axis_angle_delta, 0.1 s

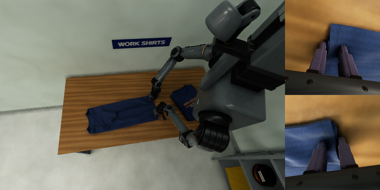R 337 -155 16, 5 3 -100, -81 -59 -6, 26. L 239 -18 16, 5 3 -100, 81 59 6, 27. Base. Camera 310 450 1271, 10 -44 -89, -93 -36 8

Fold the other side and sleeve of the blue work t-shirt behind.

right position: -0.2 -0.2 -0.2; rotation: -0.37 0.93 -0.01 0.4; gripper: 2.6
left position: -0.3 -0.1 -0.2; rotation: -0.47 0.87 -0.12 0.6; gripper: 2.6
base: 0.0 0.0 0.0
